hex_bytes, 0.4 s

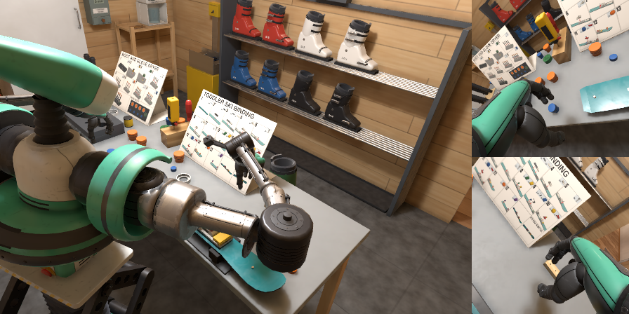R 59 641 838, 0 100 1, 40 -1 92, 47, tips 15 16 124, 24 78 126, 6 78 125, -10 40 66, -21 39 59. L -483 645 1084, -1 100 1, -41 0 -91, 63, tips 15 -8 125, 24 -85 125, 6 -86 126, -10 -40 66, -22 -39 60. Base. Camera 817, 3 55 83, 100 -5 0

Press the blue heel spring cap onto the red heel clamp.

800800800800800800823800800800800800800800800800800800800800800800800800800800800800594800800800800800800800800800800800800800800800805A75611
